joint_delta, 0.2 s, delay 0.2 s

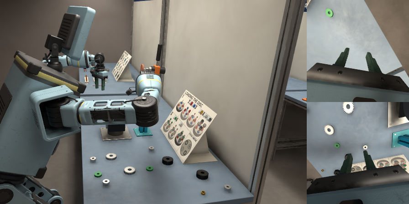R joints 126 46 -84 107 -81 99 -97, 486 -216 208, 0 0 -100, 35 94 0, 34. L joints 130 63 -93 90 -85 97 -135, 526 423 193, 0 0 -100, -30 95 0, 52. Torso joints 393. Base. Camera -208 -1250 719, 55 77 -32, 82 -56 6

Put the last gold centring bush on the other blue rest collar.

R487606486486475492433499 L501500500500500501500500
